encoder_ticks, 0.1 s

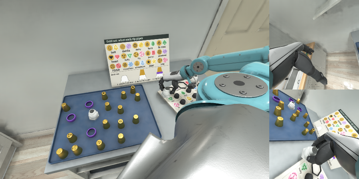R joints 80 124 -110 119 94 -21 -18, 247 -530 927, 0 0 -100, 100 6 0, 32, tips 15 22 124, 21 69 125, 4 68 125. L joints 124 26 -54 64 67 -115 31, 521 226 1426, 0 0 -100, -100 0 0, 96, tips 15 12 123, 21 -106 124, 4 -106 125. Torso joints 347. Base. Head -52 46. Camera 105 -63 1404, 43 -55 -72, -79 -62 0
2961,3454,801,3396,3123,1806,1842,32,15,22,124,21,69,125,4,68,125,3459,2341,1435,2780,2815,739,2401,96,15,12,123,21,-106,124,4,-106,125,347,0,0,2048,1457,2572

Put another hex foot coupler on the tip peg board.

2942,3450,807,3367,3027,1829,2008,17,16,37,121,21,59,123,4,63,124,3456,2343,1435,2784,2815,740,2403,96,15,12,123,21,-106,124,4,-106,125,348,0,0,2048,1457,2572
